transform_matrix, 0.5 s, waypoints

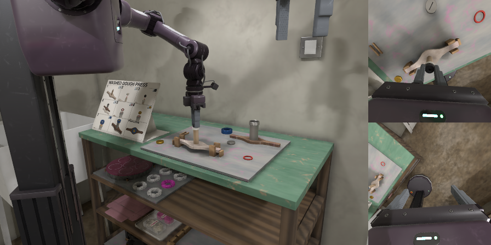R 475 -254 1276, 0 0 -100, 0 -100 0, 110. L 373 273 966, 0 0 -100, 15 -99 0, 23. Camera 211 -698 1253, 11 95 -27, 99 -13 -4
right matrix: 1.000 0.000 -0.002 0.475 0.000 -1.000 0.000 -0.254 -0.002 0.000 -1.000 1.276; gripper: 0.110
left matrix: 0.988 0.154 -0.002 0.373 0.154 -0.988 -0.004 0.273 -0.003 0.003 -1.000 0.966; gripper: 0.023

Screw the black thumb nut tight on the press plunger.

right matrix: 1.000 -0.002 -0.002 0.475 -0.002 -1.000 0.002 -0.254 -0.002 -0.002 -1.000 1.276
left matrix: 0.580 -0.814 -0.006 0.373 -0.814 -0.580 -0.002 0.272 -0.002 0.006 -1.000 0.965; gripper: 0.000
